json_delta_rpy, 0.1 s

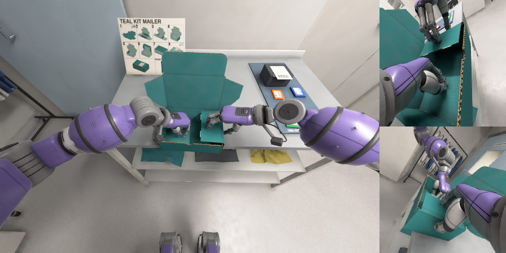R 443 -106 902, 17 33 -93, 25 90 36, 52, tips 15 13 124, 24 80 126, 6 81 125, -10 40 66. L 460 36 837, 5 2 -100, -50 87 0, 0, tips 15 -46 123, 22 -50 124, 5 -47 123, -10 -43 56. Base. Head 0 54. Camera 149 0 1326, 58 0 -81, 0 -100 0

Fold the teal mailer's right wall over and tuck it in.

{"right": {"position": {"x": 0.4, "y": 1.1, "z": -1.8}, "rotation": {"roll": -3.8, "pitch": 1.0, "yaw": 0.5}}}
